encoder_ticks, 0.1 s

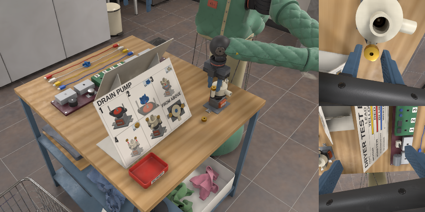R joints 101 34 -70 96 -77 115 -113, 751 -116 469, 0 0 -100, 0 -100 0, 110. L joints 79 56 -78 120 86 -96 -125, 666 242 142, 0 0 -100, 16 99 0, 34. Torso joints 693. Base. Camera 1681 646 948, -62 -43 -65, -57 82 0
3199,2435,1256,3144,1170,3355,759,110,2950,2683,1163,3417,3024,958,621,34,693,0,0,2048

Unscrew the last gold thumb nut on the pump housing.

3195,2437,1254,3149,1167,3352,760,110,2948,2684,1157,3417,3020,965,314,19,698,0,0,2048
